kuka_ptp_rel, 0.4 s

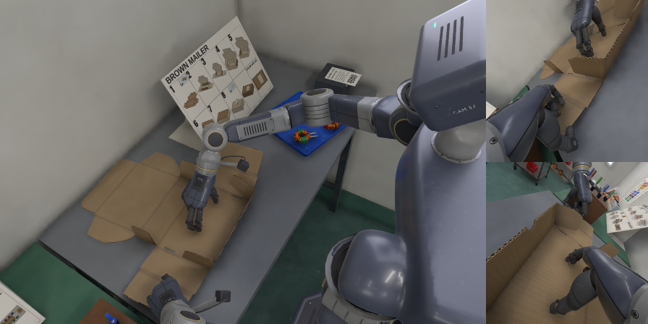R joints 16 65 -79 60 93 -62 -57, 529 27 15, 1 2 -100, 0 100 2, 90, tips 16 -7 124, 23 96 126, 6 100 124, -10 41 65, -21 39 58. L joints 76 17 -54 103 46 -80 -43, 456 278 14, 12 -7 -99, -86 48 -14, 29, tips 15 -16 107, 16 -77 108, 6 -44 75, -10 -40 66, -21 -39 59. Torso joints 559. Base. Camera 105 477 922, 35 -56 -75, -88 -47 -6

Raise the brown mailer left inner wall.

R: GRIP(75.2)
L: PTP_REL {A1 0.28, A2 -0.02, A3 0.64, A4 0.75, A5 1.46, A6 -0.14, A7 -0.39}
L: GRIP(27.8)
